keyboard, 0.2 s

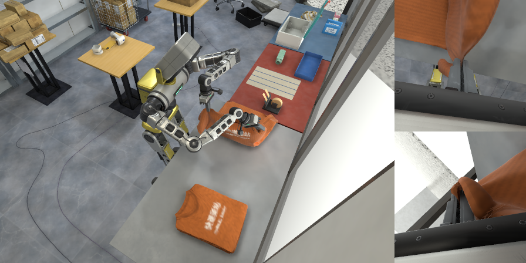R 389 1113 869, 81 58 -7, -50 76 42, 3. L 80 1116 1024, 15 98 -16, -45 -7 -89, 2. Base. Camera 1391, 1 80 60, 100 -1 0

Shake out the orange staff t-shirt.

R> d1 r1 w4 z2 L> w3 x2
